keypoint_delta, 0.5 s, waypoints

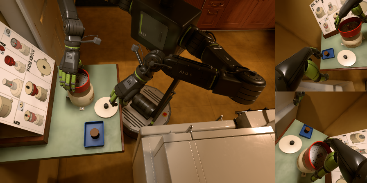R -218 715 503, 0 100 0, -17 0 -99, 96, tips 15 -20 119, 21 116 119, 4 114 122, -13 113 118, -28 110 99. L -3 665 378, 0 100 0, 87 0 49, 65, tips 15 -7 124, 24 -86 125, 6 -86 125, -10 -41 66, -21 -39 60. Base. Camera 879, 7 85 53, 100 -8 0

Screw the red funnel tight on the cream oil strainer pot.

R502501501515500496484500504t500514506i500502499m500501499r500498501l500487507 L500500500505500503497500498t500500500i500500500m500500500r500500499l500500500 B500500500
